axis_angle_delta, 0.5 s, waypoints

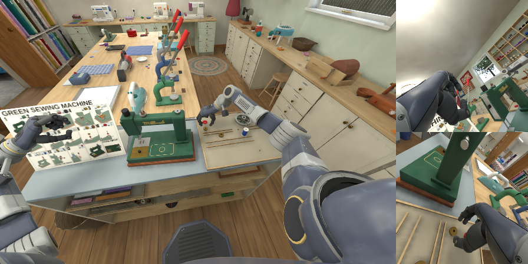R 629 -169 59, 0 0 -100, 34 94 0, 38, tips 15 20 124, 24 74 125, 6 73 125, -10 41 66, -21 39 60. L 515 364 273, 46 -79 -41, -23 34 -91, 12, tips 17 -28 106, 17 -66 108, 6 -43 74, -10 -40 66, -21 -39 59. Base. Head -11 50. Camera 111 -14 624, 63 -13 -77, -20 -98 0

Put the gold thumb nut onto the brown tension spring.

right position: 0.1 0.2 -3.7; rotation: -0.06 -0.90 -0.43 0.2; gripper: 3.8; thumb: 0.0 0.1 0.0; index: 0.0 -0.1 0.0; middle: 0.0 0.0 0.0; ring: 0.0 -0.1 0.0; little: 0.0 0.0 0.0
left position: 0.0 0.0 0.0; thumb: 0.0 0.0 0.0; index: 0.0 0.0 0.0; middle: 0.0 -0.1 -0.1; ring: 0.0 0.0 0.0; little: 0.0 0.0 -0.1
base: 0.0 0.0 0.0
